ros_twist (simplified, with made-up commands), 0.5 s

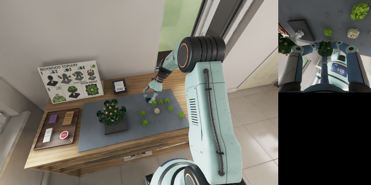R 486 32 938, -28 45 -85, -64 -74 -18, 34, tips 0 -23 146, 23 13 146, -22 13 147. Base. Head -12 50. Camera 43 194 1570, 63 -13 -77, -21 -98 0

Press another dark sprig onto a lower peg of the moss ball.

twist: {linear: {x: 0.022, y: 0.108, z: 0.019}, angular: {x: 0.60, y: 0.31, z: -0.04}}
gripper: {position: 0.020}
thumb: {thumb_x: 0.000, thumb_y: 0.000, thumb_z: 0.000}
index: {index_x: 0.000, index_y: 0.000, index_z: 0.000}
middle: {middle_x: 0.000, middle_y: 0.000, middle_z: 0.000}
cmd_vel: {linear: {x: 0.000, y: 0.000}, angular: {z: 0.000}}
head: {pan: 0.00, tilt: 0.00}
